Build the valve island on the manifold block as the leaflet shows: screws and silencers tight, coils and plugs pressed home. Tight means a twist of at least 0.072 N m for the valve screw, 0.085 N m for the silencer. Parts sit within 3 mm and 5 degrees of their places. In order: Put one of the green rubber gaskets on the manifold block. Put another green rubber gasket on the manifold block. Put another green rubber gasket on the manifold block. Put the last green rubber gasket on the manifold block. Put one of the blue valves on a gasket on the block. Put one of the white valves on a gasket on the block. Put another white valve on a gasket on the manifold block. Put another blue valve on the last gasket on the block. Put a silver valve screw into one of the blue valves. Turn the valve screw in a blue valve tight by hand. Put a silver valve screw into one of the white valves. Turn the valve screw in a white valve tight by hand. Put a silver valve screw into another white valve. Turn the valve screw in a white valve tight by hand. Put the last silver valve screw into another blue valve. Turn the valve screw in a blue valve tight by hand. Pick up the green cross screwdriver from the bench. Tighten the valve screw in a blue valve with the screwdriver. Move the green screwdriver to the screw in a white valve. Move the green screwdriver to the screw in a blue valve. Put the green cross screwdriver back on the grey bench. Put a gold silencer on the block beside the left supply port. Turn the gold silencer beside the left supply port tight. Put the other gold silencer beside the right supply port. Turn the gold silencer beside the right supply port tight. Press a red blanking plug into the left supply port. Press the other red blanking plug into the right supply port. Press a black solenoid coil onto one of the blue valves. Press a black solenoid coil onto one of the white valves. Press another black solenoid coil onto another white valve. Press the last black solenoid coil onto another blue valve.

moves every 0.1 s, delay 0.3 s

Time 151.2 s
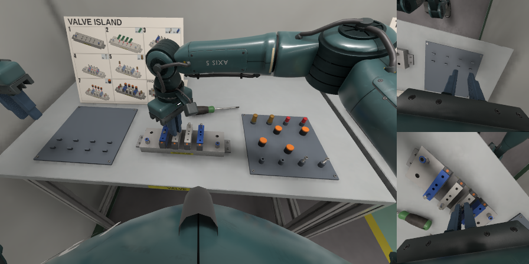C548 R486594335501600500437500423008e555529313 L399573326500600500400500507024e370532258 E500548

R501500500500544499500
R501500500500553499500
R501500500500554499500
R501500500500555499500
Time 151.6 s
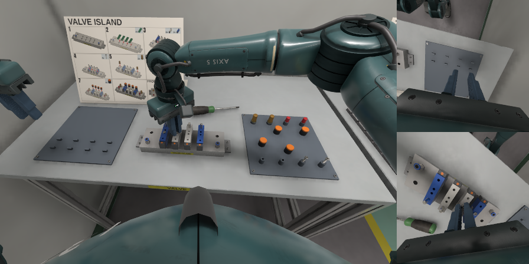C548 R486594335500600500420500440008e556528313 L399573326500600500400500507024e370532258 E500548

R500500500500555499500
R500500500500555499500
R500500500501555500500
R500500500501555500500
